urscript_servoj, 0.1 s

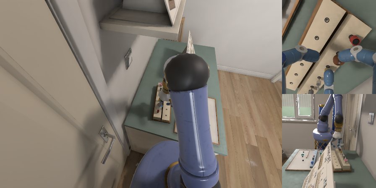R joints -42 34 -26 113 24 38 -96, 458 147 104, 0 0 -100, -11 99 0, 34, tips 0 -25 132, 22 12 133, -22 12 133. Torso joints 587. Base. Camera 11 172 782, 57 17 -80, 28 -96 0
servoj([-0.7292, 0.5883, -0.4618, 1.9793, 0.4165, 0.6609, -1.6829])
rq_move(193)
set_thumb([0.000, -0.025, 0.132])
set_index([0.022, 0.012, 0.133])
set_middle([-0.022, 0.012, 0.133])
set_torso([0.587])
set_base([0.000, 0.000, 0.0000])

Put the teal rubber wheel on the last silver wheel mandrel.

servoj([-0.6130, 0.5527, -0.4505, 2.0373, 0.3949, 0.6389, -1.8037])
rq_move(191)
set_thumb([0.000, -0.026, 0.132])
set_index([0.022, 0.013, 0.133])
set_middle([-0.023, 0.013, 0.133])
set_base([0.000, 0.000, 0.0001])
